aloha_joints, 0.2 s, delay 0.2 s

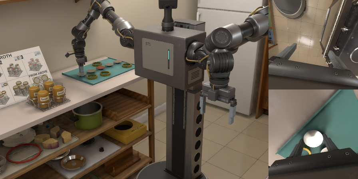R joints 23 122 -80 105 -33 17 -68, 126 -716 36, 0 0 -100, -45 -89 0, 64. L joints -10 126 11 117 -72 30 128, 375 510 228, 0 0 -100, 0 100 0, 110. Torso joints 689. Base. Camera 1330 1070 801, -63 -67 -39, -71 70 -4
[-0.169, 2.190, 0.186, 2.035, -1.251, 0.529, 2.235, 1.00, 0.407, 2.124, -1.394, 1.826, -0.581, 0.296, -1.180, 0.58, 0.689, 0.000, 0.000, 0.000]

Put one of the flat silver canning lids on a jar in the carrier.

[-0.170, 2.191, 0.186, 2.035, -1.251, 0.529, 2.235, 1.00, 0.390, 2.199, -1.337, 1.845, -0.616, 0.359, -1.180, 0.57, 0.689, 0.000, 0.000, 0.000]
